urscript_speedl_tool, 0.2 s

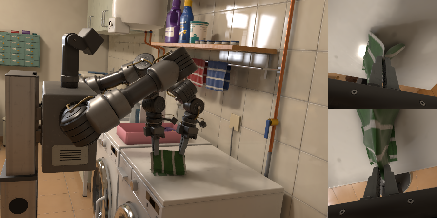R 1 429 1314, 11 99 4, 37 0 -93, 9. L 114 429 1349, -16 98 -6, 37 0 -93, 4. Base. Camera 1375, 2 18 98, 100 -8 0

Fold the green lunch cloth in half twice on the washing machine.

speedl(in_tool([0.011, 0.037, -0.037, 0.00, 0.00, 0.00]), a=5) # right
rq_move(244) # right
speedl(in_tool([0.001, 0.033, -0.039, 0.00, 0.00, 0.00]), a=5) # left
rq_move(240) # left
set_base([0.000, 0.000, 0.00])
